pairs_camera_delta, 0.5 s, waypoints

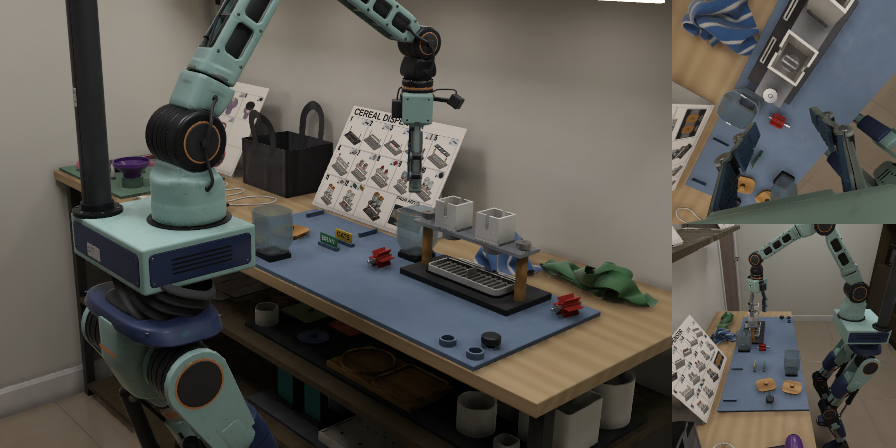R 164 -97 1784, -1 95 31, -4 30 -95, 82. Base. Camera 669, 1 -95 -30

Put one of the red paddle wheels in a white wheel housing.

position x=-48 y=+6 z=+28 rotation rx=-0.6 ry=+24.0 rz=+7.6 | base forward=+0 left=+0 turn_left=+0.0
